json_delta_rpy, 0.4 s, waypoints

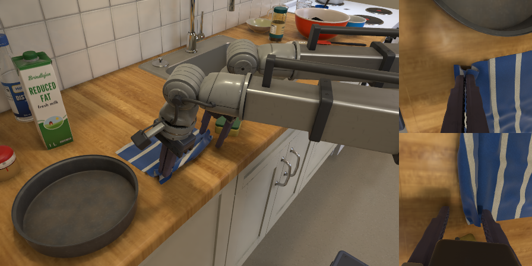R 651 241 936, 28 0 -96, 96 0 28, 46. L 649 408 935, 27 0 -96, 96 0 27, 2. Camera 282 734 1398, 51 -62 -59, -76 -65 3

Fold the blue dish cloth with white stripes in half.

{"right": {"position": {"x": -0.7, "y": -1.5, "z": 9.3}, "rotation": {"roll": 6.7, "pitch": -5.4, "yaw": -2.0}}, "left": {"position": {"x": 0.0, "y": 0.0, "z": 0.1}, "rotation": {"roll": 0.0, "pitch": 0.1, "yaw": 0.0}, "grip": 0.00}}
